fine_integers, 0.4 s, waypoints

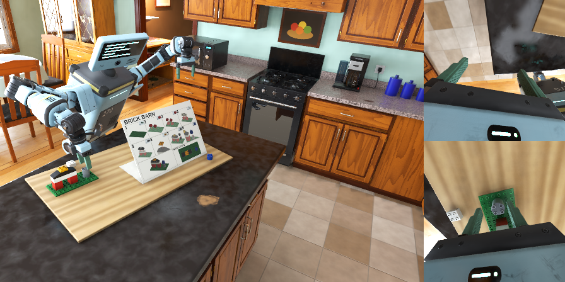R 364 -558 80, 5 10 -99, 92 -38 0, 54. L 471 302 293, 0 0 -100, -47 -88 0, 110. Base. Camera 1223 -1454 831, -26 85 -47, 94 33 7
36425,-55823,7958,-25571,-17140,-1471,5432,47062,30152,29319,30461,-7587,-38,11000,0,0,0

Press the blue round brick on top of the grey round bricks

33072,-45951,14523,-26079,-17501,7,5432,47070,30222,29318,30455,-7584,-35,11000,1,1,0
